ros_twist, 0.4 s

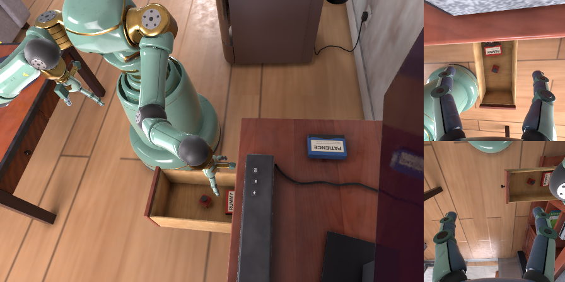R 358 8 789, 0 0 -100, 0 100 0, 83, tips 0 -50 96, 0 49 97. L 480 374 637, -10 22 -97, 99 -12 -12, 83, tips 0 50 96, 0 -49 97. Camera 775 493 1337, -49 -19 -85, -13 98 -15

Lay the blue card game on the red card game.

right_twist: {linear: {x: 0.000, y: 0.000, z: 0.000}, angular: {x: 0.00, y: 0.00, z: 0.00}}
right_gripper: {position: 0.083}
right_thumb: {thumb_x: 0.000, thumb_y: 0.000, thumb_z: 0.000}
right_index: {index_x: 0.000, index_y: 0.000, index_z: 0.000}
left_twist: {linear: {x: -0.127, y: 0.143, z: 0.138}, angular: {x: 0.06, y: -0.10, z: 0.15}}
left_gripper: {position: 0.083}
left_thumb: {thumb_x: 0.000, thumb_y: 0.000, thumb_z: 0.000}
left_index: {index_x: 0.000, index_y: 0.000, index_z: 0.000}
